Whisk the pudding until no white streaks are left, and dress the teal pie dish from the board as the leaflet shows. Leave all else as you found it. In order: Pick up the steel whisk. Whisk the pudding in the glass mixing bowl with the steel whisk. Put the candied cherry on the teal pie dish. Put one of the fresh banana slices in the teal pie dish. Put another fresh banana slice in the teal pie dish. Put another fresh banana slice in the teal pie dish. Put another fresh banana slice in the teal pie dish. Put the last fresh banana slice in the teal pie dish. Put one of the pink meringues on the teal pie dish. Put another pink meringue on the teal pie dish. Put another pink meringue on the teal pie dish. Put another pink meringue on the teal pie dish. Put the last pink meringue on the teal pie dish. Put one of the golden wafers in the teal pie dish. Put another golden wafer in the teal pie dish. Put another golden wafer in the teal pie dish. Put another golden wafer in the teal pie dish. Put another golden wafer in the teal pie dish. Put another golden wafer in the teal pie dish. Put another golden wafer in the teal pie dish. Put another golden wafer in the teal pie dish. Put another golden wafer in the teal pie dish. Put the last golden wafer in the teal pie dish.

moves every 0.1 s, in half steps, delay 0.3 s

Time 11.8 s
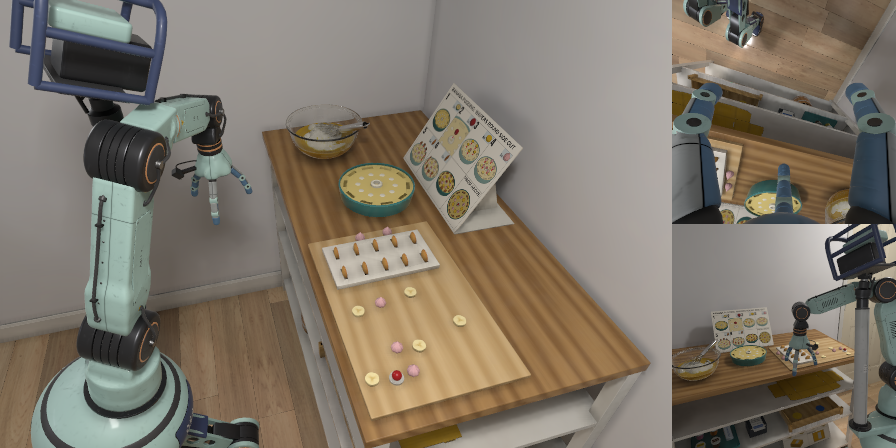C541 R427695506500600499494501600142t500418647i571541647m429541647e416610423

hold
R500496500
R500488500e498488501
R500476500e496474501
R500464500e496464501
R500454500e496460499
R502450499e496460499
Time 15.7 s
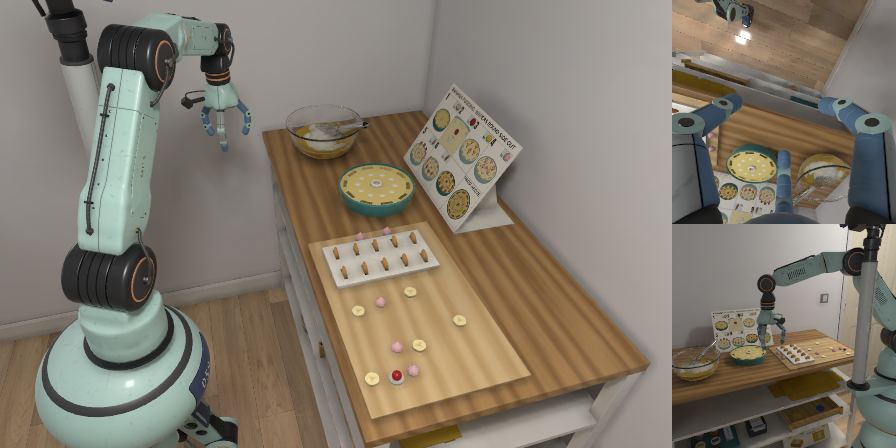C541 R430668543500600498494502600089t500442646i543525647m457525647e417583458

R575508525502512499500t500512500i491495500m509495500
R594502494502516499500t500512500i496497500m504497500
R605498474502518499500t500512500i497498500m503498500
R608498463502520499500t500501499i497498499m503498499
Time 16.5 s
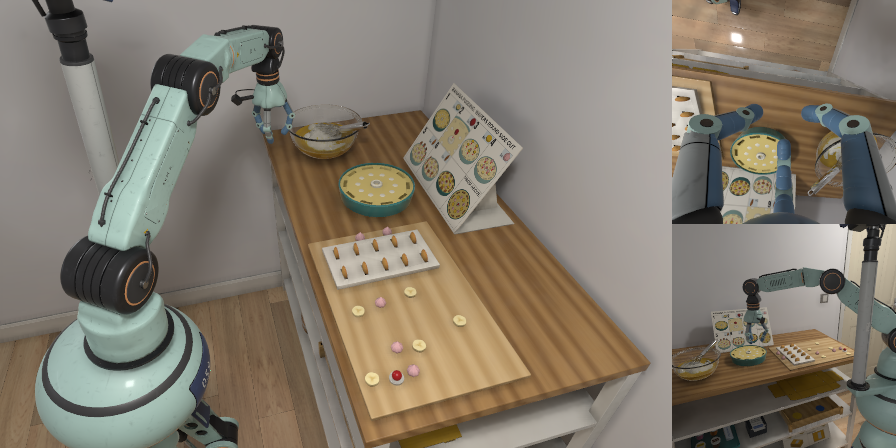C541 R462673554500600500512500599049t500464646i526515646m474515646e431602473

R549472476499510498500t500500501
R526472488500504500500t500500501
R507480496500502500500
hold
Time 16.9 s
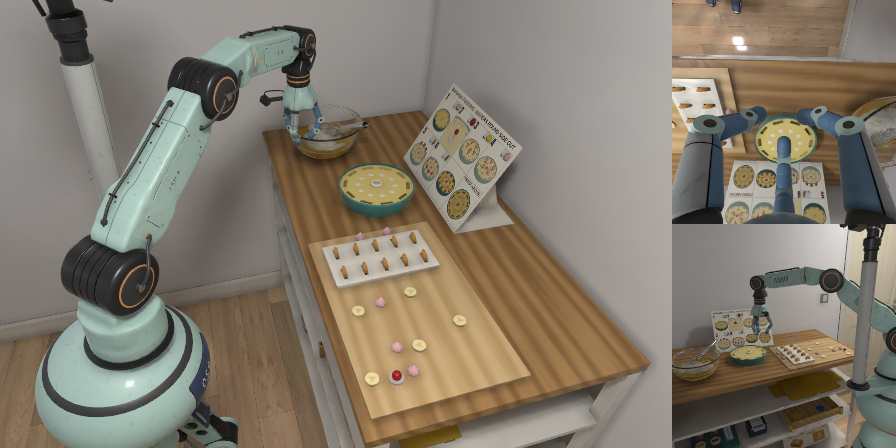C541 R480670546500600500525500597041t500468646i523513645m477513645e440602469

hold
hold
Rt500496502i504502502m496502502
Rt500482504i516509504m484509504
Rt500465504i531518503m469518503
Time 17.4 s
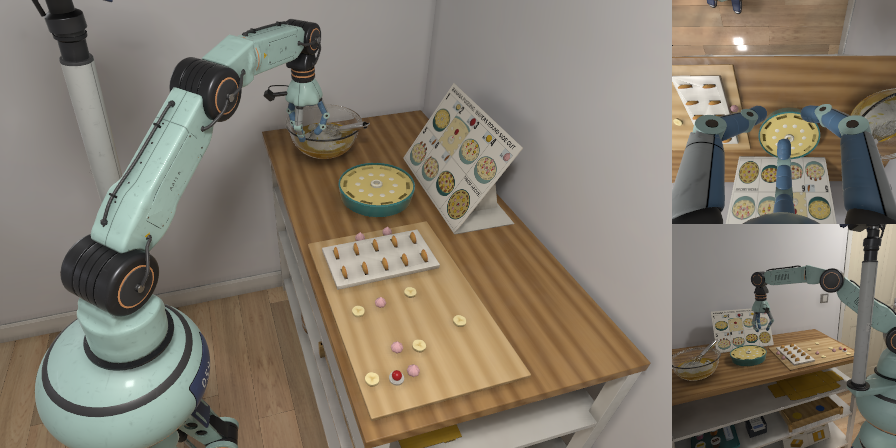C541 R482667545500600500526500597046t500469646i527515646m473515646e441602468

Rt500461499i534520499m466520499
Rt500470497i529517496m471517496
Rt500483496
Rt500491498
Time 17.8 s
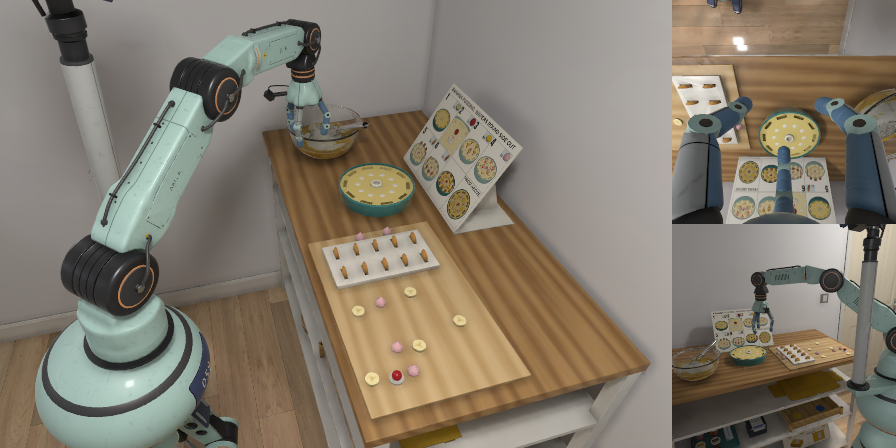C541 R482667545500600500526500597097t500443651i548528651m452528651e441602468

Rt500495498
Rt500497499
R502500499t500502500i499499500m501499500
R507500496502506499500t500514500i490494500m510494500
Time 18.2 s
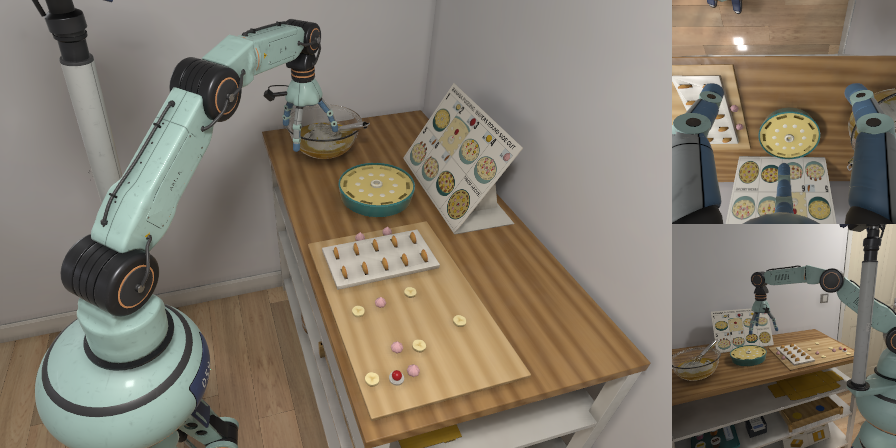C541 R482667545500600500526500597142t500418647i570541647m430541647e441602468

R518502490504516501500t500513500
R535504479508532506500t500510499i491495499m509495499
R551506468511546509500t500506500i492495499m508495499
R563508460512556511500t500505500i491495499m509495499
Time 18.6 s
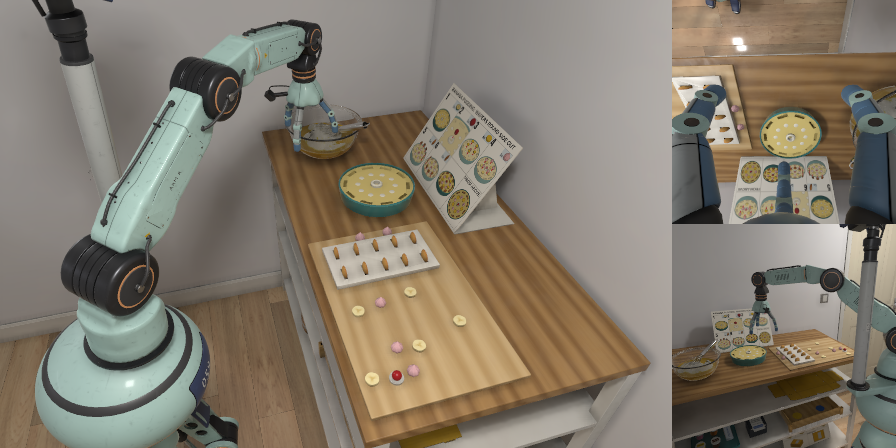C541 R483667544500600501530499596132t500426647i564537648m436537648e442602467

R568508456513562515500t500506500i490494500m510494500
R567508454514564517500t500506500i489494500m511494500
R567510454512564517500t500507500i489494500m511494500
R568510456510564520500t500508500i489494500m510494500
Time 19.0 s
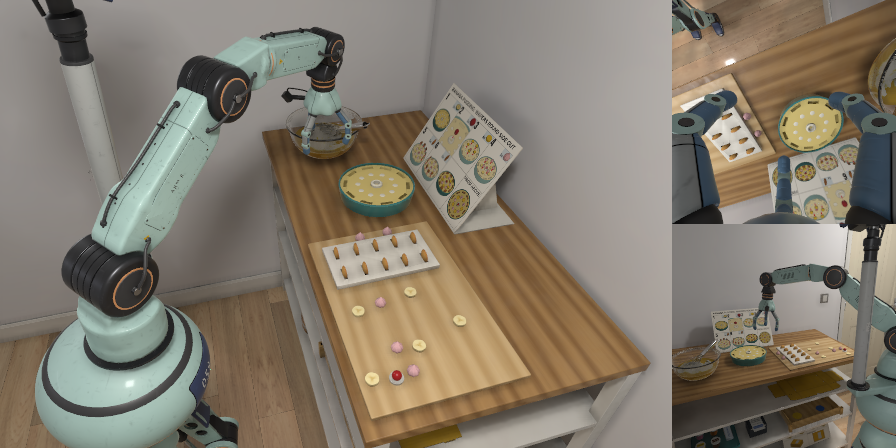C541 R495669537494599510562496578109t500435647i553531646m447531646e447599461

R570510455511564522500t500508500i490494495m510494495
R570508455509560522500t500509500i490494491m510494491
R568508456508560525500t500509500i489493487m512493487
R566510457506558527500t500511496i496497494m504497494
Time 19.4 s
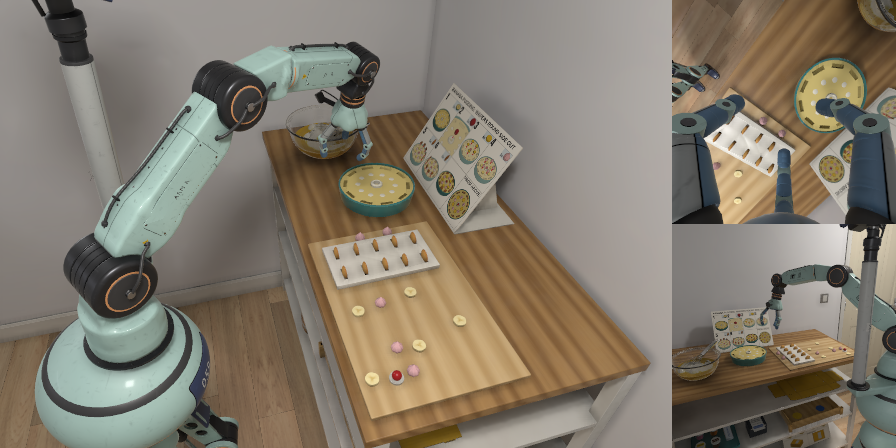C541 R510671528488597523592502539084t500444647i540523646m459523646e455599453

R561510460506554525500t500512492i496498495m504498495
R549508468505542522500t500512489
R533504477503528516500t500510492
R515502489500514508500t500508499i493496496m507496496
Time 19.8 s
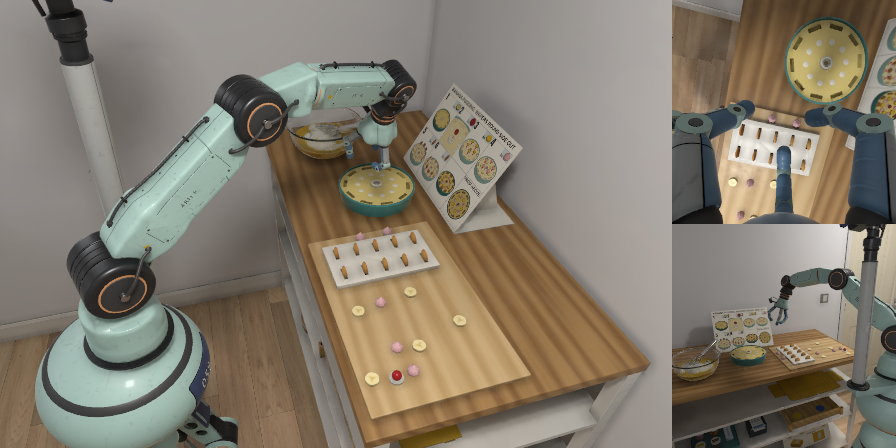C541 R524673519482592534598520495057t500457644i529516635m471517635e465603447

R505502496501506502500t500498503i499500500m500499500
Rt500499498i501500500m499500500
R500500500t500501497i499499500m502499500
Rt500499498i502501501m499501501
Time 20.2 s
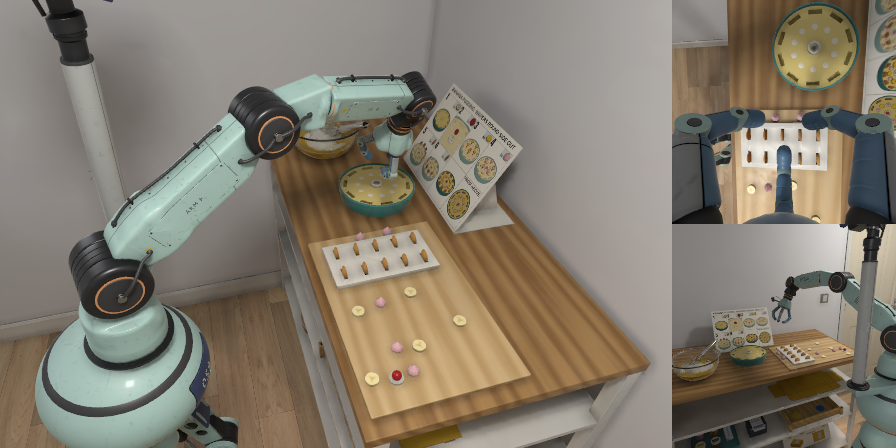C541 R531673515480590539593530478042t500469637i524514631m476514631e470607444

Rt500501498 B500501501
Rt500501498 B501505502
B502509503
B504513505
B505517507
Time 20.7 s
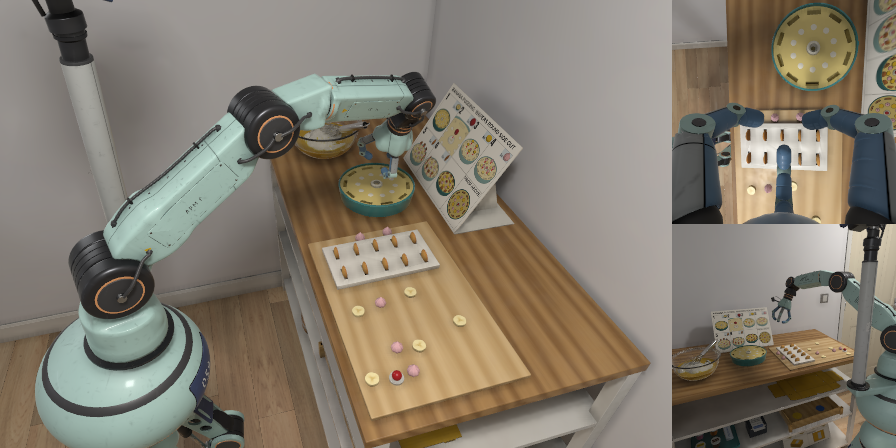C541 R530673515480590539593530478046t500468634i526515633m474515633e470607444

B505521508
B506524509
B507527510
B507530512
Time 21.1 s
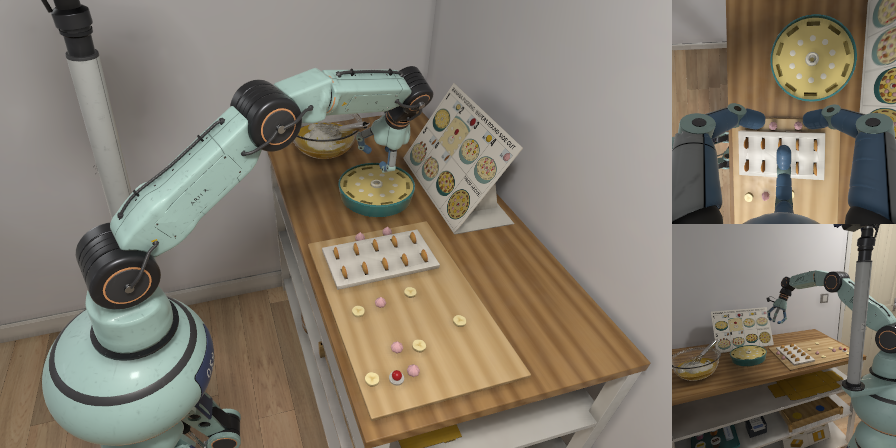C541 R530673524480590539593530479046t500469633i527516633m474515633e471607450

B507532513
B508534513
B509536514
B509537514
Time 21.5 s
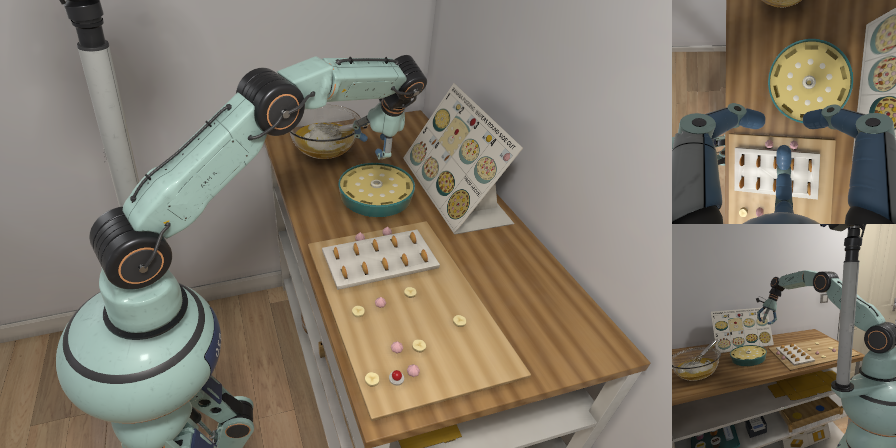C541 R528673541478590538594530482046t500469633i527516633m474515633e471607464

B509537515
B509537515
B509537514
B509536514
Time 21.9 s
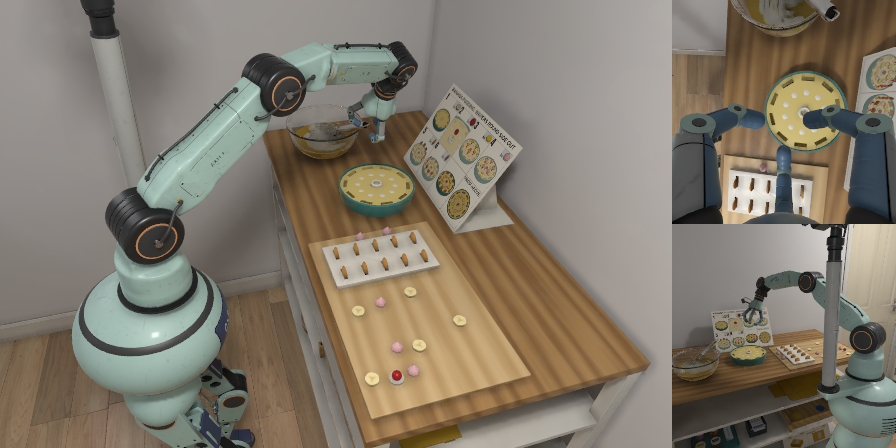C541 R525673562477590537594530486046t500469633i527516633m474515633e471607483

B509536514
B509534513
B508531512
B507529511
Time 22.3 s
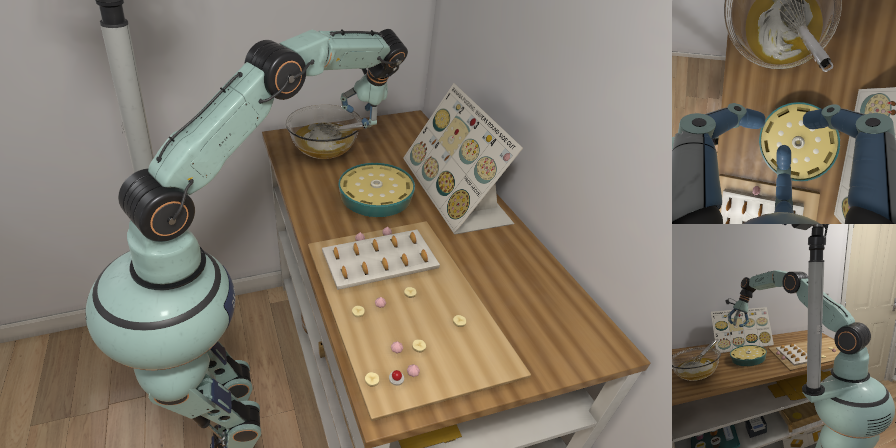C541 R520673584475590536595530491046t500469633i527516633m474515633e470607502

B506526510
B506523509
B505520508
B504516507
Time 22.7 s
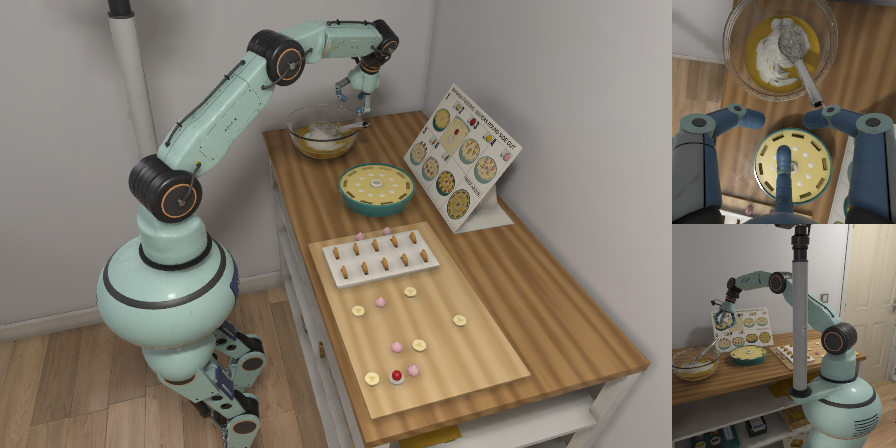C541 R516673602474590535595530494046t500469633i527516633m474515633e469607519

B503512505
B502508503
hold
hold
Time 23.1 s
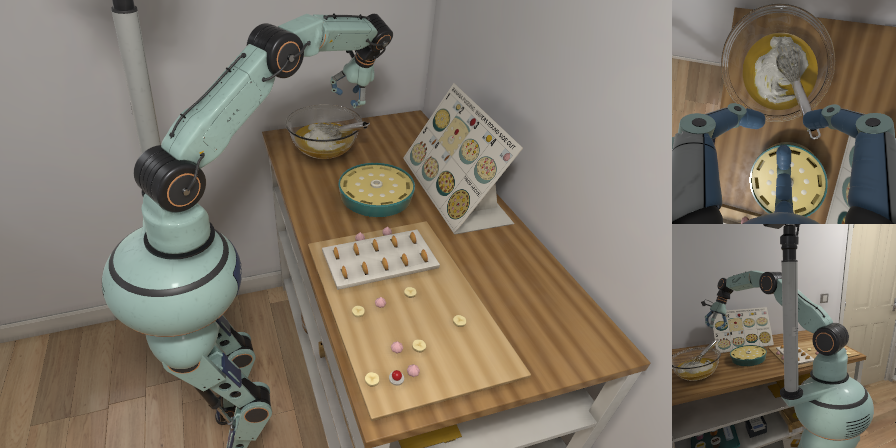C541 R513674613473590534595530496046t500469633i527516633m474515633e468607530

hold
hold
hold
R510506497499508504500
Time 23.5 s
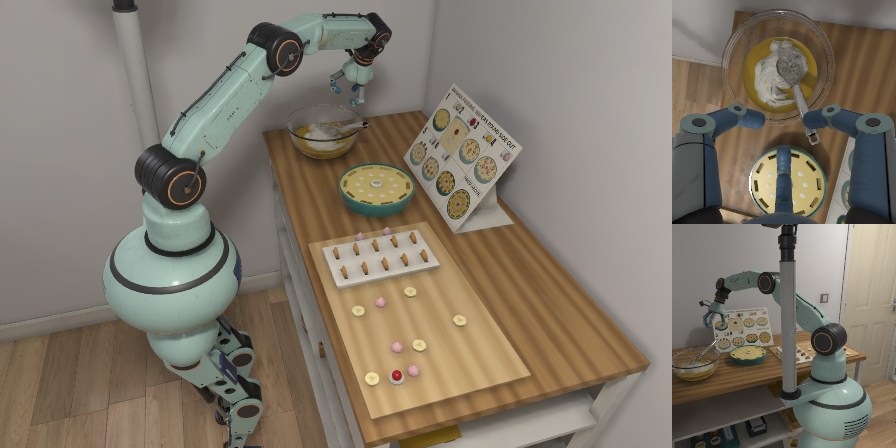C541 R512673614473590535595530497046t500469633i527516633m474515633e467607532

R522512489499516509500
R540522479499528517500
R552532473498540526500
R560540471497544530500
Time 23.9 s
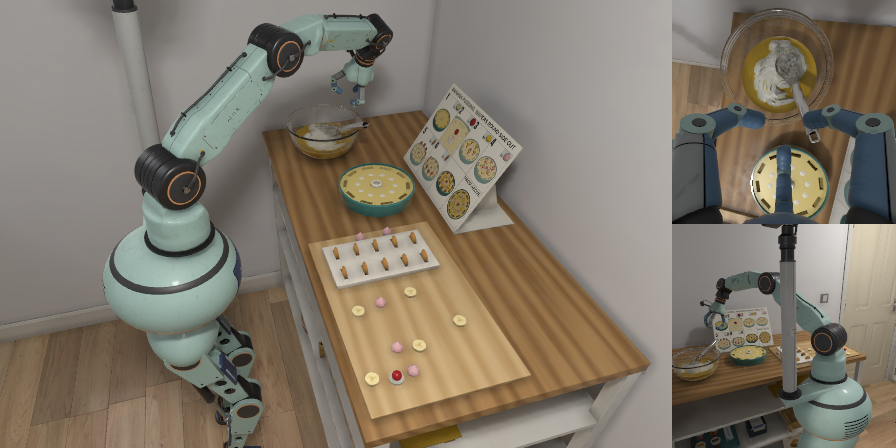C541 R514674614472589535594532492046t500469633i527516633m474515633e468607532

R560542471496542528500
R545536478496532522500
R527524485498520513500
R513512494500510506500
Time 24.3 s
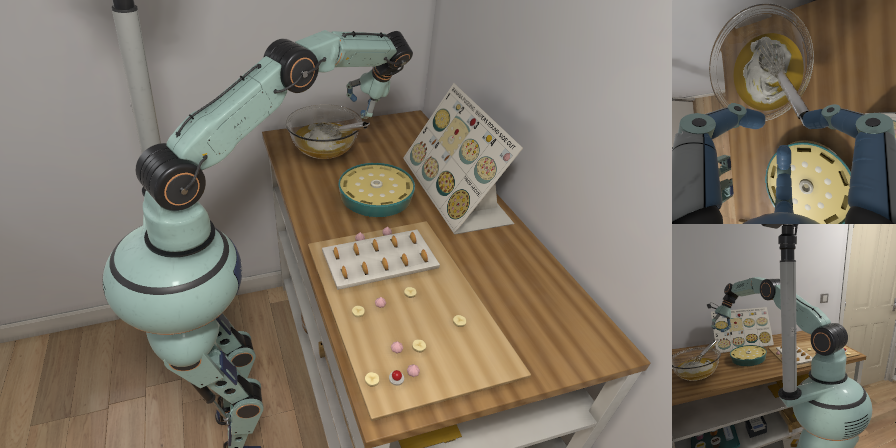C541 R525681608467585542580548466046t500469633i527516633m474515633e476615530

hold
hold
hold
R492512509
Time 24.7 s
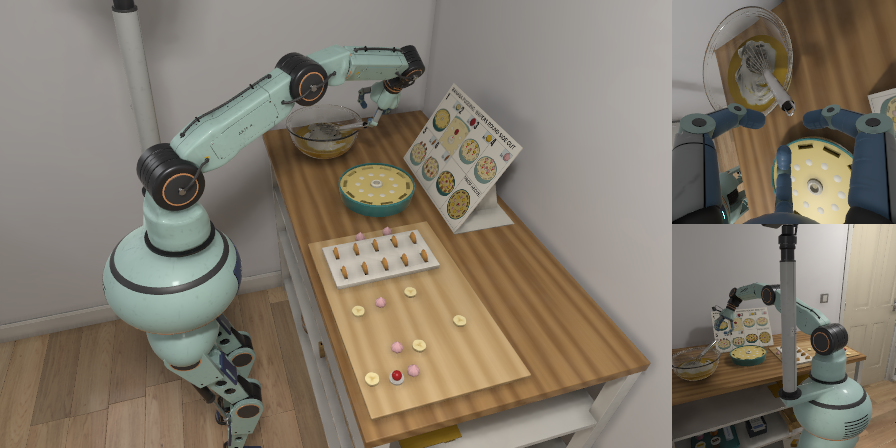C541 R530686606465582545570555455046t500469633i527516633m474515633e482623528

R487528519500502500500
R478548532500504500500
R474558539500504500500
R476558537500504500500
R480548529
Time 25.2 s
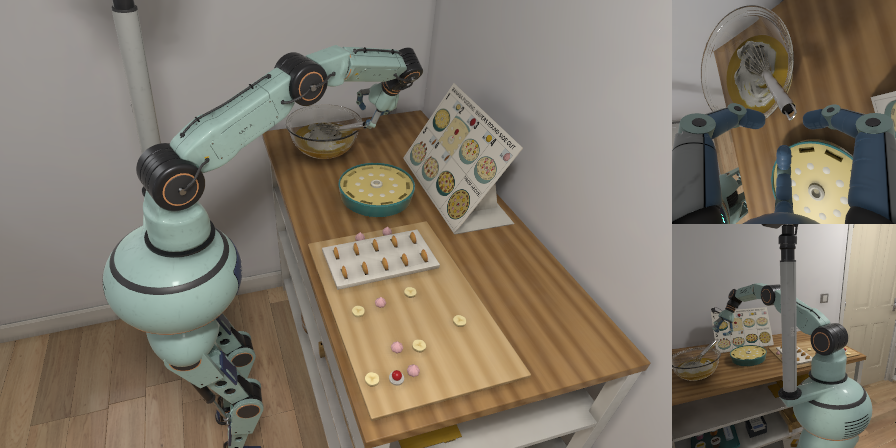C541 R529689608465582545570555454046t500469633i527516633m474515633e481623529

R485536519
R491522513
R498510507
hold
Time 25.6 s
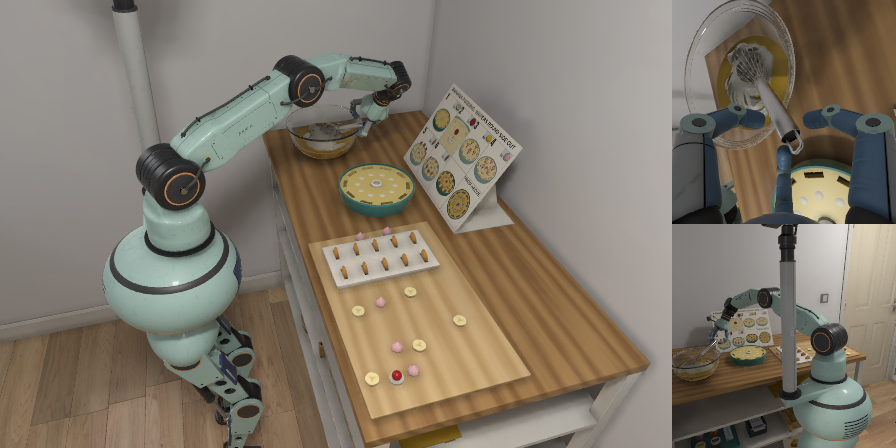C541 R524701615466582546569555452046t500469633i527516633m474515633e479627534

hold
hold
Rt500503500i495497500m505497500
hold
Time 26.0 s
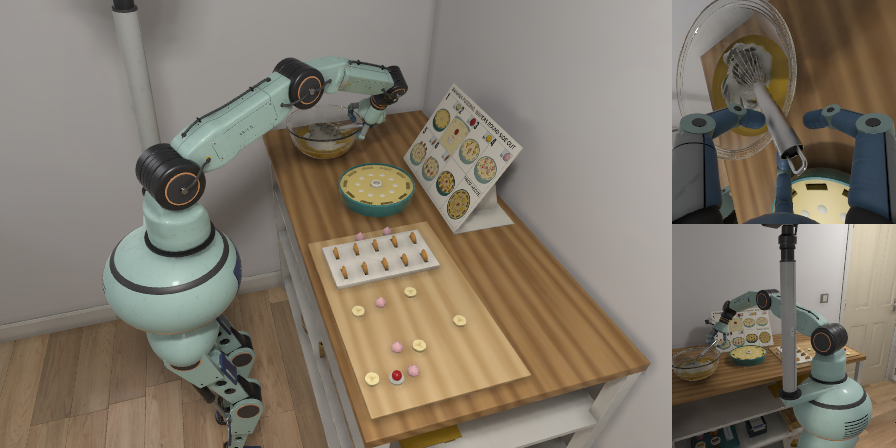C541 R523704617466582546569555452046t500469633i527516633m474515633e479628535

Rt500506500i495497500m505497500
Rt500506500i495497500m505497500
Ri495497500m505497500
Rt500504500i495497500m505497500
Rt500498499i495497499m505497499
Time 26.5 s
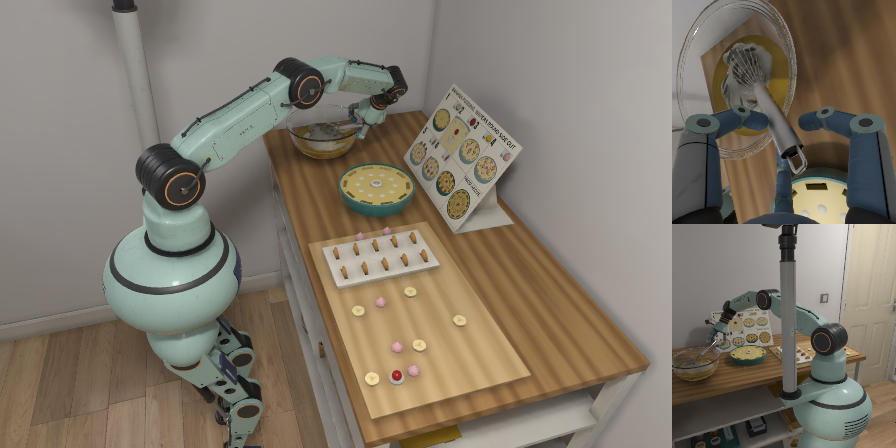C541 R523704617466582546569555452035t500474633i522513633m479512633e479628535

Ri495497499m505497499
R500502500t500500499i499500499m501500499
Rt500504499i497499498m503499498
Rt500506498i494497496m506497496
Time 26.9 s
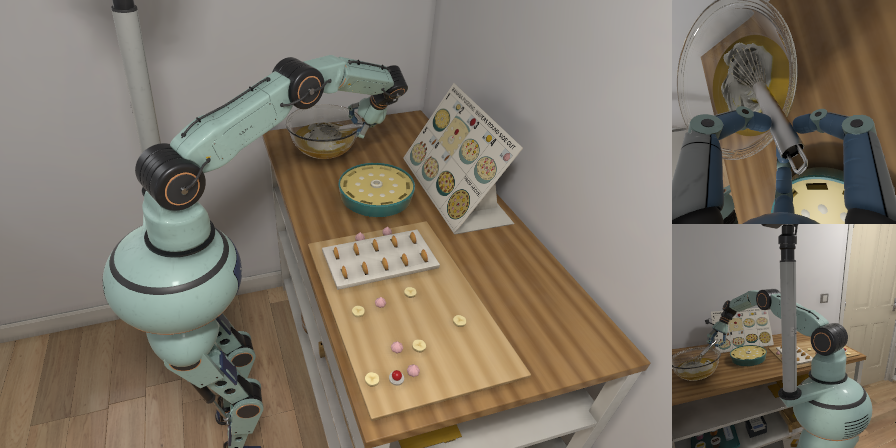C541 R522704617466582546569555452026t500475633i517509633m484509633e479628535

Rt500507497i492496495m508496495
hold
hold
Ri494496496
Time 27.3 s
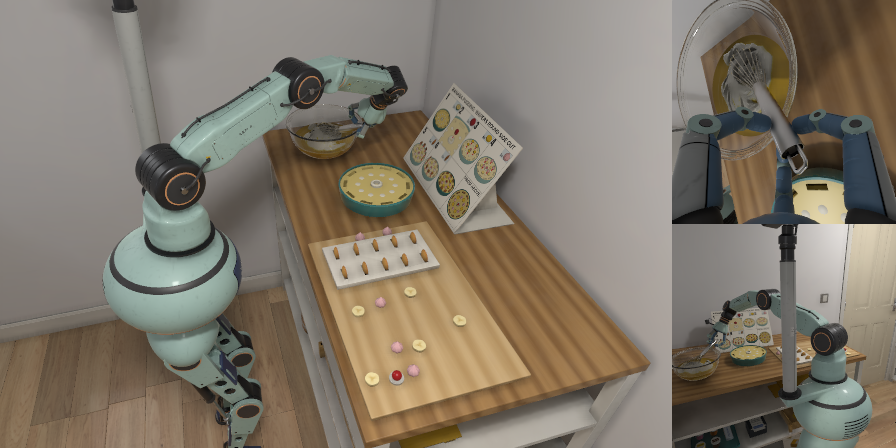C541 R522704617466582546569555453024t500476632i516509632m485509633e479628535

hold
hold
hold
R494490502497502497500
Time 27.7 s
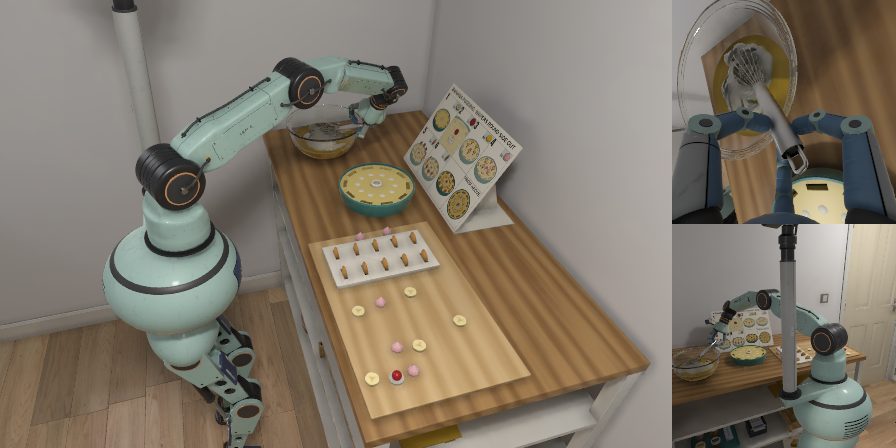C541 R522704617466582546569555453024t500476632i515509632m485509632e479628535

R485478507494502494500
R473458515490502488500
R461446523486502483500
R453440529483502480500
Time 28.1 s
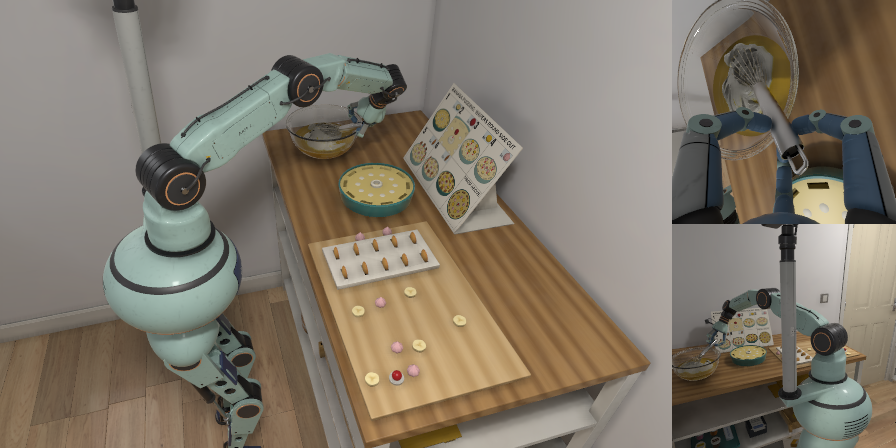C541 R522702617468583546569554451023t500477632i516509632m485509632e479627535

R446442535483502480500
R442446541483502478500
R438454542483502478500
R435462547483502480500t500503498i493497496
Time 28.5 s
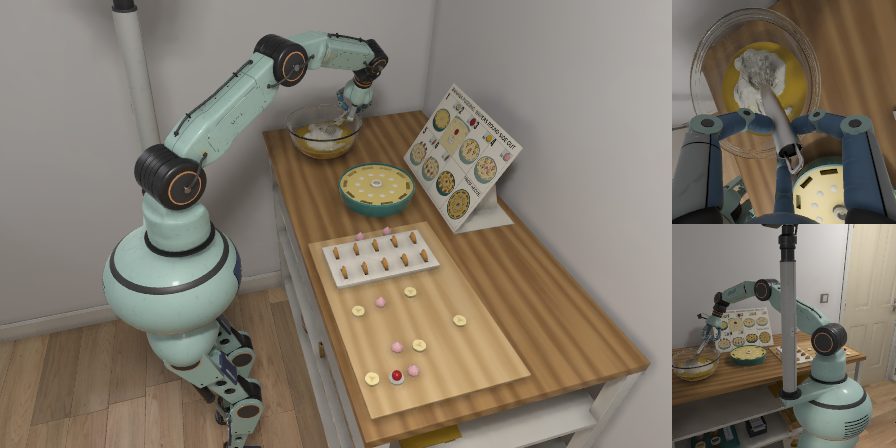C541 R513691622479590537574539446022t500478632i516508632m485509632e470615537

R434472552483502480500
R442488549484502482500m506497497
R453506544488502487500t500503499
R472526532493500492500
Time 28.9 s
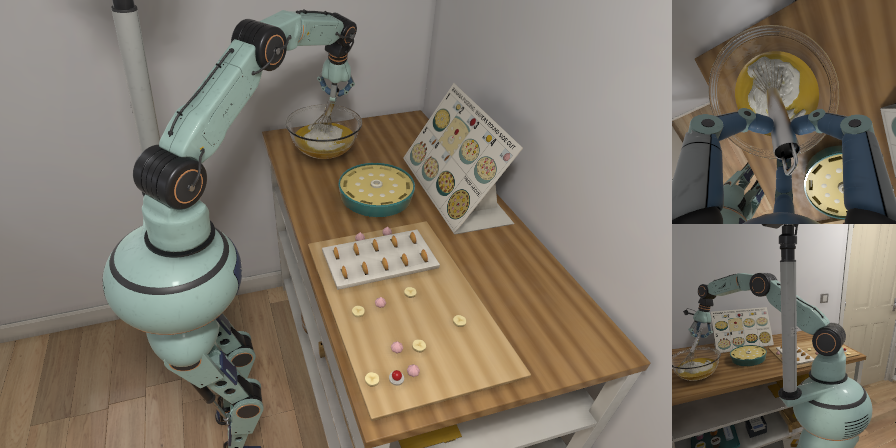C541 R500681631495596526578520441021t500479631i515508631m486508631e457607542

R488540521496500495500
R497540511
R500536506
R501526504i496497498m504496498
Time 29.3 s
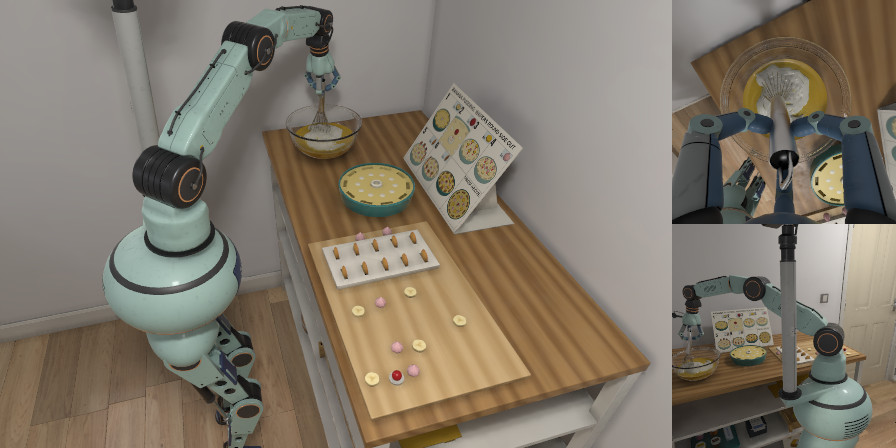C541 R492682639504598519579509439020t500478631i514509631m487508631e450611550

R503520503
hold
hold
R500510500
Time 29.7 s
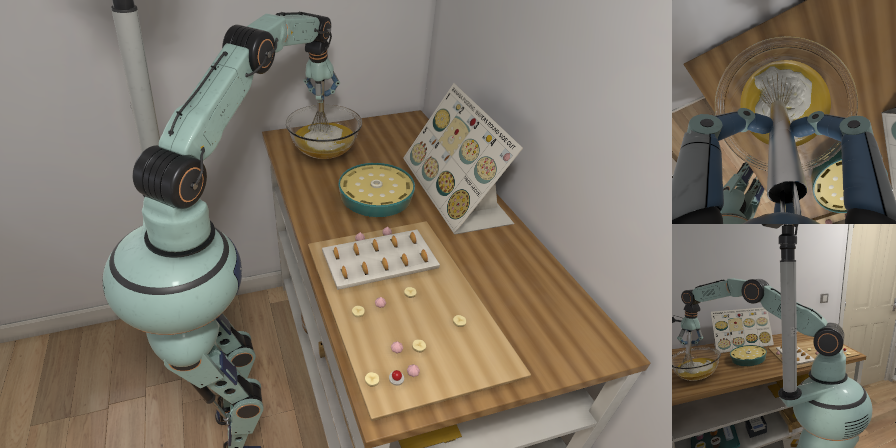C541 R491687640505598519579508439020t500478631i513509630m487509631e449613551

hold
Rt500506497i495496497m506494496
Rt500510495i489492493m511491492
R498506501499500504500t500514492i485490489m515489488
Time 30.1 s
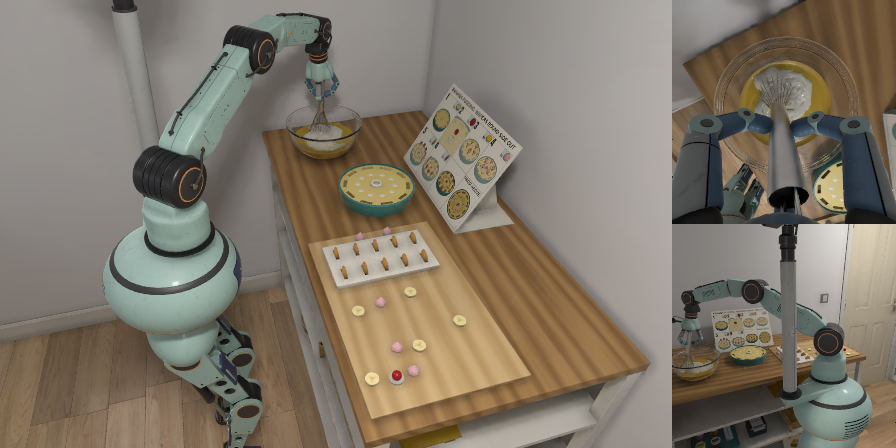C541 R491688640505598519579508439020t500478631i513509630m487509631e449614552

R479488494498498515500i485490489
R463468482495498525500t500514491m516489487
R471468446477498522500
R493484416461498508500m516489486
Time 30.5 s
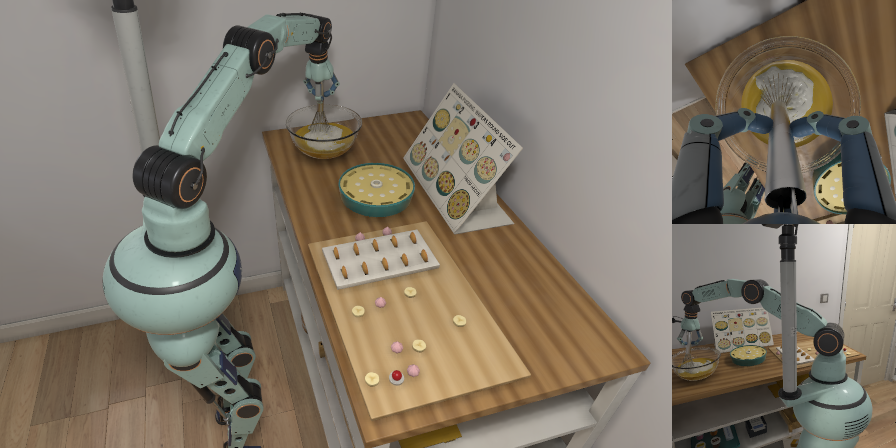C541 R490688640502598519579510439019t500478632i513508630m487509631e450614552

R538496426462500485500
R575500458476500463500
R582504508502500460500
R563506556528498468500
